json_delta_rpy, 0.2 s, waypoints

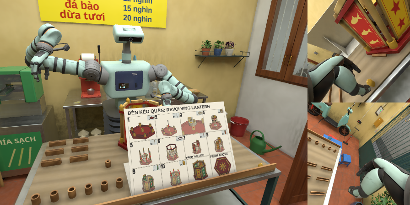R 355 -458 338, 0 0 -100, 81 -58 0, 20, tips 12 17 104, 13 62 105, 6 36 62. L 374 141 68, 6 -1 -100, -99 14 -6, 25, tips 13 -13 104, 13 -65 105, 5 -36 61. Base. Camera 1237 -321 510, -87 38 -33, 39 92 3

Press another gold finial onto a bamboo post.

{"right": {"position": {"x": 0.4, "y": 0.5, "z": -0.1}, "thumb": {"thumb_x": 0.2, "thumb_y": 0.5, "thumb_z": 0.0}, "index": {"index_x": 0.0, "index_y": -0.4, "index_z": 0.0}, "middle": {"middle_x": 0.0, "middle_y": 0.1, "middle_z": -0.3}}, "left": {"position": {"x": -1.2, "y": -1.1, "z": -11.3}, "rotation": {"roll": -0.1, "pitch": 0.1, "yaw": -0.1}, "thumb": {"thumb_x": 0.0, "thumb_y": 1.0, "thumb_z": 0.0}, "index": {"index_x": 0.0, "index_y": 1.6, "index_z": -0.3}, "middle": {"middle_x": 0.0, "middle_y": -0.8, "middle_z": 1.0}}}
